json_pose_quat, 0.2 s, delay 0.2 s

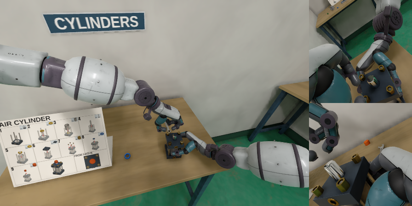R 572 -143 897, 1 91 -42, 100 -1 2, 49, tips 24 17 153, 30 86 154, 7 88 152. L 594 -117 1003, 0 0 -100, -13 99 0, 11, tips 24 -36 133, 26 -81 136, 9 -54 93. Base. Camera 168 -8 1508, 79 -7 -61, -9 -100 0
{"right": {"position": [0.572, -0.143, 0.897], "rotation": [0.375, -0.595, -0.597, -0.387], "gripper": 0.049, "thumb": [0.024, 0.017, 0.153], "index": [0.030, 0.086, 0.154], "middle": [0.007, 0.088, 0.152]}, "left": {"position": [0.594, -0.117, 1.003], "rotation": [0.000, 0.066, -0.998, -0.002], "gripper": 0.011, "thumb": [0.024, -0.036, 0.133], "index": [0.026, -0.081, 0.136], "middle": [0.009, -0.054, 0.093]}, "base": [0.000, 0.000, 0.000]}

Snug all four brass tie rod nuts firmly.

{"right": {"position": [0.574, -0.144, 0.888], "rotation": [0.380, -0.599, -0.595, -0.379], "gripper": 0.034, "thumb": [0.024, 0.047, 0.148], "index": [0.030, 0.075, 0.151], "middle": [0.006, 0.083, 0.152]}, "left": {"position": [0.580, -0.118, 1.004], "rotation": [0.006, -0.064, -0.998, -0.003], "middle": [0.008, -0.055, 0.092]}}
